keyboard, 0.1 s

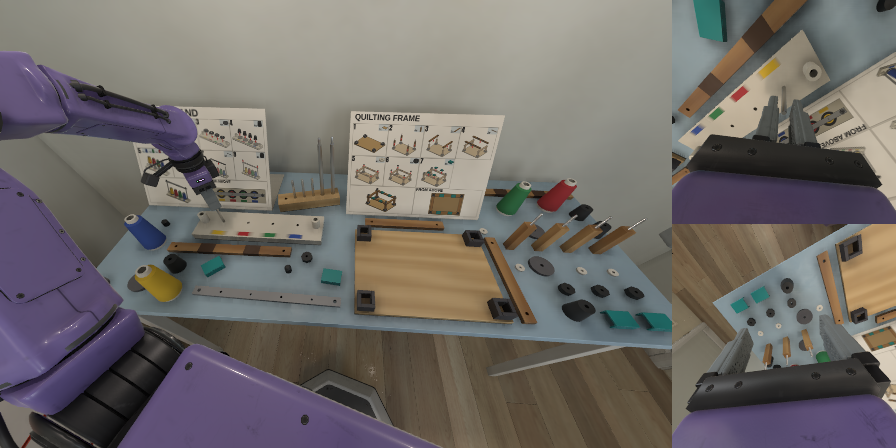R 578 280 193, 0 100 0, -95 0 32, 94. L -343 438 448, 0 100 0, -62 0 79, 19. Base. Camera 1342, 0 77 64, 100 0 0

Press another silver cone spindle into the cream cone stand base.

L> d1 r17 w1
